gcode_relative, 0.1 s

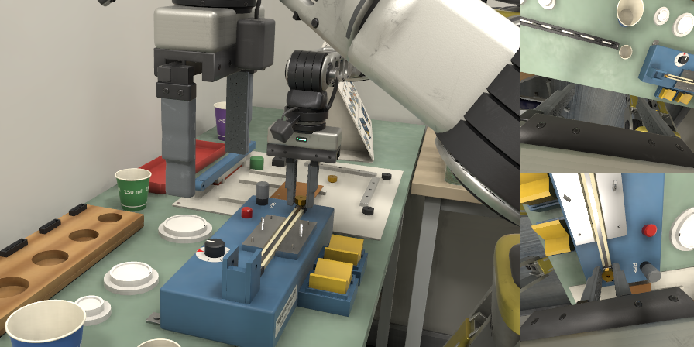R 335 -76 906, 0 0 -100, 100 4 0, 21. L 303 394 1112, 0 0 -100, 0 -100 0, 110. Base. Camera 122 837 1261, 28 -90 -32, -95 -31 4

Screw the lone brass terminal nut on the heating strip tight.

T1 G91 G1 X0.8 Y-0.6 Z0.0 A0.0 B0.2 C-6.4 S17.9
